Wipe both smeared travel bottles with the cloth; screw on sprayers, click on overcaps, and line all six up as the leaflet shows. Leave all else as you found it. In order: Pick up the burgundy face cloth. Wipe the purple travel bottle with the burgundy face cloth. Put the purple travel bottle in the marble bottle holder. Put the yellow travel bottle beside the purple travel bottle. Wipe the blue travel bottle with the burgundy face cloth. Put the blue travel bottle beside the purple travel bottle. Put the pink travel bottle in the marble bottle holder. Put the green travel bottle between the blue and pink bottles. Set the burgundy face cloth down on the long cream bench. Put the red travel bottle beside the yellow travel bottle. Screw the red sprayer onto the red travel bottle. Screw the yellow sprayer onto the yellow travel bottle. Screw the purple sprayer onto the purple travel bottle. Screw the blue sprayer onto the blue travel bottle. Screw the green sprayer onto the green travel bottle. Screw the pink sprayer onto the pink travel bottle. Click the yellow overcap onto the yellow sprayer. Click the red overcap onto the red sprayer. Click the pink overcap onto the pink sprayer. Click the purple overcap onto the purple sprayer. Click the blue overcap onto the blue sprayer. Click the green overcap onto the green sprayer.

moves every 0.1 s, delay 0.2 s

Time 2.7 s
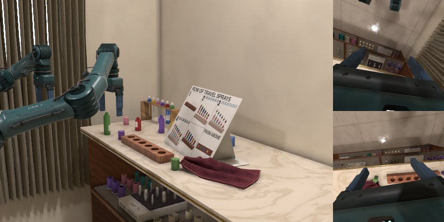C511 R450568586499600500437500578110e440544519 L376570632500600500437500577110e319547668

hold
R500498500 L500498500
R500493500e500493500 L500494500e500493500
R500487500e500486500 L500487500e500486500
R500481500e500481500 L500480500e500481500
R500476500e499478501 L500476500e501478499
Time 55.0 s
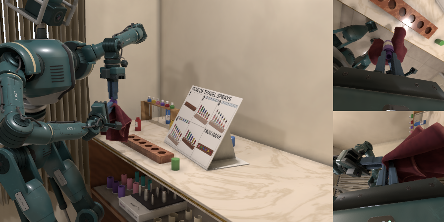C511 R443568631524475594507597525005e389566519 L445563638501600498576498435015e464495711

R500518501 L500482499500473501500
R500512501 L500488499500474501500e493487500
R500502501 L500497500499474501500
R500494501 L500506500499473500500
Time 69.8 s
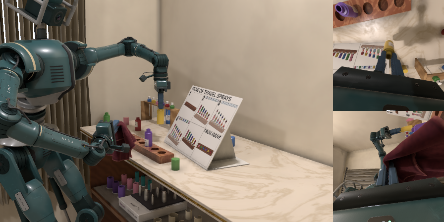C511 R454579596524474594507597525005e384556512 L492580679500600501482499598015e452512743

L469481446499479501500e518479464
L469481447499479501500e516477460
L469480446499479501500e514477456
L469480446500479501500e512479453
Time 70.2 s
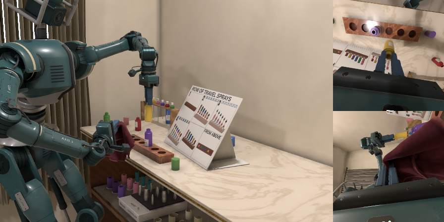C511 R454579596524474594507597525005e384556512 L479572656501600500454500589015e459505730

L470480447500479501500e508479451
L471481449499479501500e504479451
L476484457499483501500e500483459
L481488467499487501500
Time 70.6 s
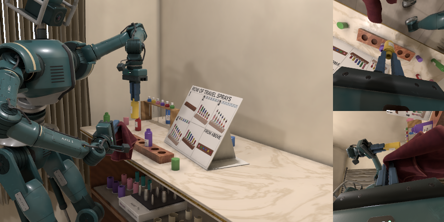C511 R454579596524474594507597525005e384557512 L467564634500600501429500571015e464495710

L490494482500492500500
L496497493500497500500
hold
hold
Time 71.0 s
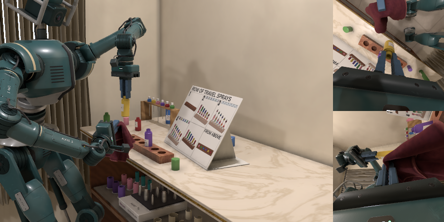C511 R454579596524474594507597525005e384557512 L460559622500600501419500558015e464489696

hold
hold
hold
hold
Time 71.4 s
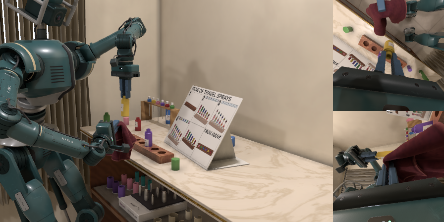C511 R454579596524474594507597525005e384557512 L460559622500600500419500558015e464489696

hold
hold
hold
hold
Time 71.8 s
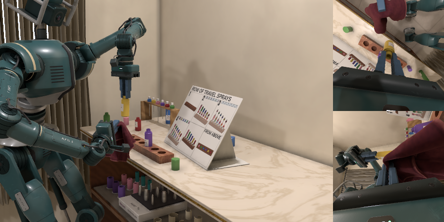C511 R454579596524474594507597525005e384557512 L460559622500600500419500558015e464489696

hold
hold
hold
hold
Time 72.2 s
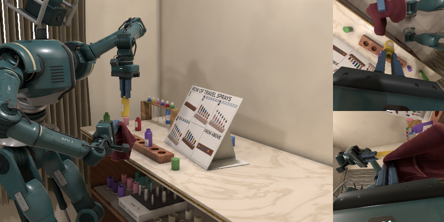C511 R454579596524474594507597525005e384557512 L460559622500600500419500558015e464489696

hold
hold
R500499502
R502496511
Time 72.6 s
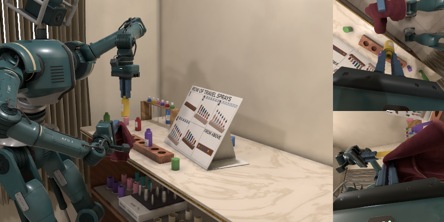C511 R454579596524474594507597525005e384557512 L460559622500600500419500558015e464489696

R505492522 L500500500500500499500
R508490532 L501500501501500498500
R509490537
R509492535 L500500500501500499500
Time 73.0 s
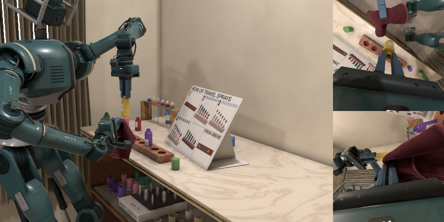C511 R455577603524474594507597525005e386558513 L461559622501600500419500558015e464489696

R507495527 L500501500501502499500
R504495514 L500503500500510499500
R501492505 L500507500500519499500
R500487501 L500512499499524499500
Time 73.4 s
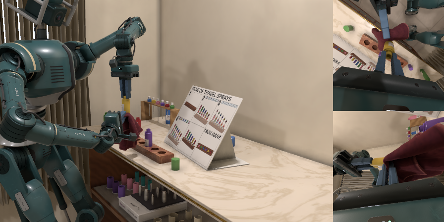C511 R459574616524474594507597525005e392561517 L461560622503600503420501561015e464489695

R500484501 L499515499499526500500
R500489501 L499511499499525500500e504508501
R500497501 L500503499499525500500
R500506501 L500493499499525500500
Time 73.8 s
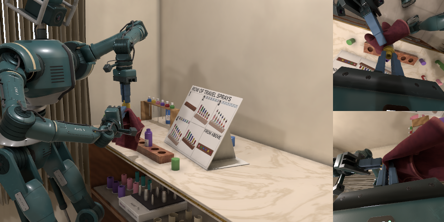C511 R459569616524475594507597525005e393560517 L461565623504600502446501584015e466493695

R500514501e503503503 L499486499499525500500
R500515501e503503503 L500485499499526500500
R500511501e501504503 L500489499499526500500
R500503501 L500497499499525500500
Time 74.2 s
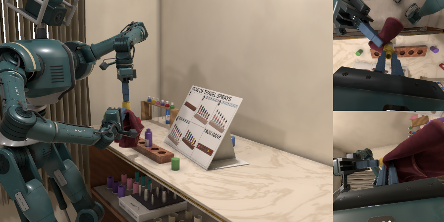C511 R459572616524474594507597525005e393560517 L461562623504600500479501598015e466494696

R500496501 L500504499499525500500
R500489501 L499511499499525500500
R500485501 L500515499499525500500
R499488501 L500511499499525500500e503509501
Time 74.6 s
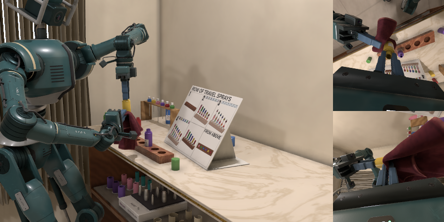C511 R459572616524474594507597525005e393560517 L461561623503600499516500599015e467496697

R500496501 L500503499499526500500e501504502
R500506501 L499493499499526500500
R500514501 L499486499499525500500
R500515501 L500485499499525500500
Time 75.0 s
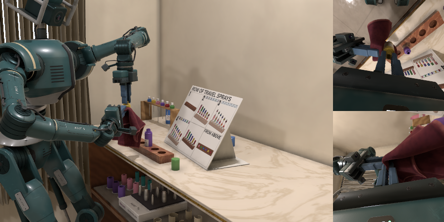C511 R459569616524474594507597525005e393559516 L461565623502600498550501587015e469500698

R500511501 L500489498499525499500
R500503501 L500497498499525500500
R500496501 L500504499499526500500
R500488501 L500511499499526500500e503509502
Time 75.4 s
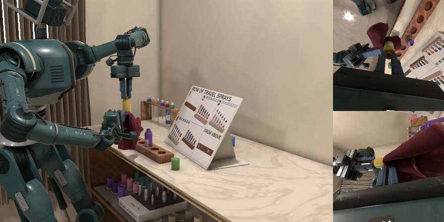C511 R459574616524474594507597525005e393561518 L461560623502600498577500563015e469500699

R500485501 L500515499499525500500e503510501
R500489501 L500511499499525500500e503510502
R500497501 L500503499499525500500e502507501
R500506501 L500492499499525500500
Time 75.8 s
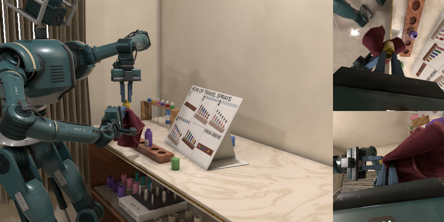C511 R459569616524474594507597525005e393559517 L461565623500600497595501531015e470504699

R500514501 L499486499499525500500
R500515501 L499485499499525500500
R500511501 L500490499500525499500
R500502500 L500498499500525499500
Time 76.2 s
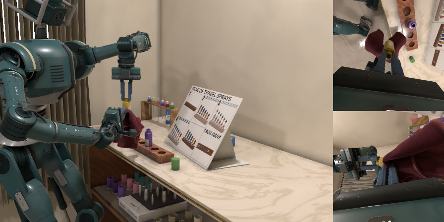C511 R459572616524474594507597525005e393560517 L461562622498600497600501495015e470505699

R500495500 L500505499499525500500e501505499
R500488500 L500511500499525500500e501506500
R500485501 L500514500500525500500
R500489501 L500511500500526500500
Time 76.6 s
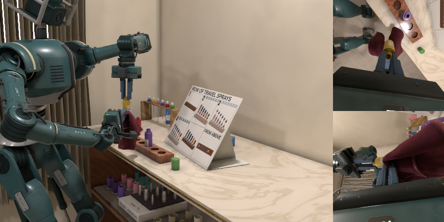C511 R459572616524474594507597525005e393561518 L461561622497600498591501460015e471507698

R500497500 L500504499499525500500
R500506500 L500493499499525499500
R500513500 L500486500500525499500
R500514501e503504504 L500485500500525499500
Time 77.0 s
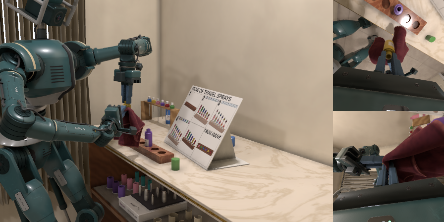C511 R459569616524474594507597525005e393559517 L461565622496600499571502429015e472510698

R500510501 L500490499500525500500
R500502501 L500498499499525500500
R500496500 L500506499499525500500e501504499
R501488500 L500512500499525500500
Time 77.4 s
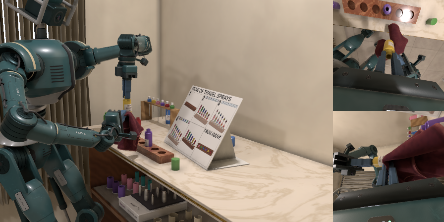C511 R459574616524474594507597525005e393561518 L461560622496600501541502409015e472509697

R500484501 L499515500499525500500
R500488501 L499511500499525500500
R500496501 L500503499500525499500
R500506501 L500493499500525499500
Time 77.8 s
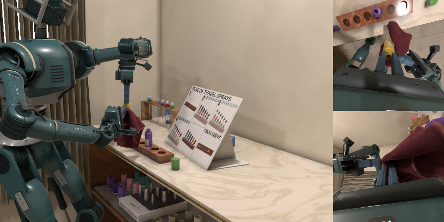C511 R459569616524474594507597525005e393559517 L461565622496600501505502400015e472512696

R500514501 L499486499499525500500
R500515501 L499485499499525500500e499494499
R500510501 L499490499499525500500e499495498
R500502501 L500497498499526500500
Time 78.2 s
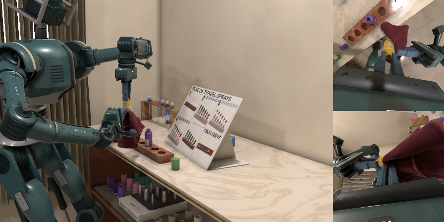C511 R459572616524474594507597525005e393560517 L461562622497600503469502405015e472513695

R501496501 L500504499499525500500
R501489501 L500511499499525500500
R500484501 L499515499499525500500
R500488501 L500511498498525500500
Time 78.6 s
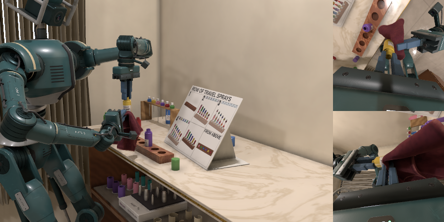C511 R459572616524475594507597525005e393561517 L461561622498600504437502422015e472513694

R500496501 L499503499498525500500
R500506502 L500493499499525500500e499495499
R500513502 L499486499499525500500
R500514502 L499485498499526499500
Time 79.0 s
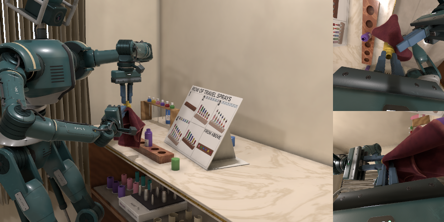C511 R459569616524474594507597525005e393559516 L461565622499600504414502450015e473517694

R500511501 L499488499499524500500
R500506501 L500493499499515500500
hold
hold
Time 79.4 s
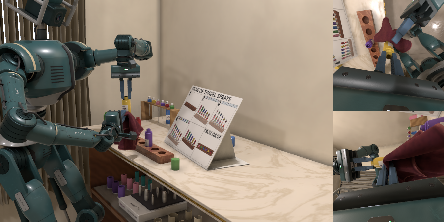C511 R459574616524474594507597525005e393562518 L461560622501600504402501482015e473514693

hold
hold
hold
hold
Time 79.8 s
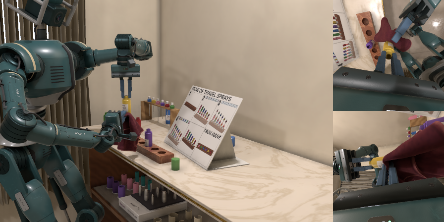C511 R459574616524474594507597525005e393562518 L461559622501600504401502484015e473514694

hold
hold
hold
hold
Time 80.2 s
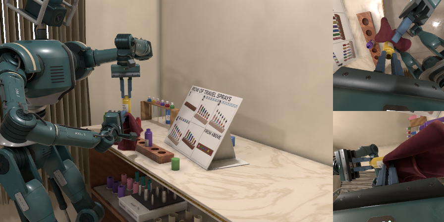C511 R459574616524474594507597525005e393562518 L461559622501600504401502484015e473514694

R497503489 L514493504499499500500
R494506477e489492492 L530488508499496500500
R492509466e485489489 L547492513499490500500
R492508464 L553506514498484500500
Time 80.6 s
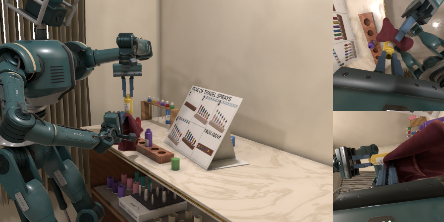C511 R458575613524474594507597525005e392562517 L465558623501600503402501483015e473514694

R492508466 L546529513498481500500
R493506474 L533548509498481500500e501523511
R496504486 L519560504498481500500e501528507
R499502495 L511561502498481500500e500527506
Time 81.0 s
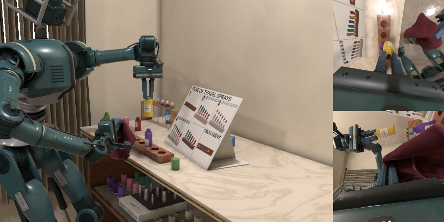C511 R455578599524474594507597525005e385557513 L483564628500600501408500461015e472517701

R500500500 L504554501498484501500
L501542500499488501500
L500522500499494500500
hold
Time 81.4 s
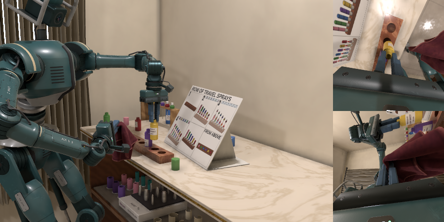C511 R454579596524474594507597525005e384557512 L488588629499600498420498440015e472528704

L500500500
hold
hold
hold
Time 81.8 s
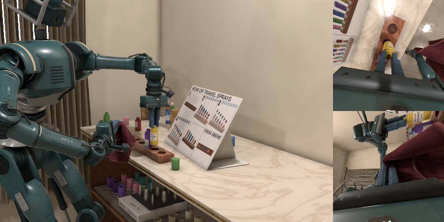C511 R454579596524474594507597525005e384557512 L488591629499600498422498437015e472531704

hold
hold
hold
hold
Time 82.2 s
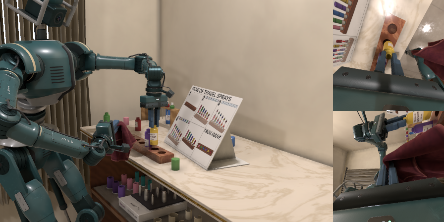C511 R454579596524474594507597525005e384557512 L488591629499600498422498437015e472531704

hold
hold
hold
hold
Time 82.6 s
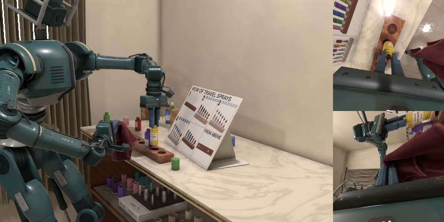C511 R454579596524474594507597525005e384557512 L488591629499600498422498437015e472531704

hold
hold
hold
hold
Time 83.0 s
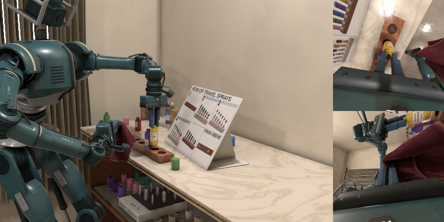C511 R454579596524474594507597525005e384557512 L488591629499600498422498437015e472531704

L501509502
L503517504
L502519504
L501515502
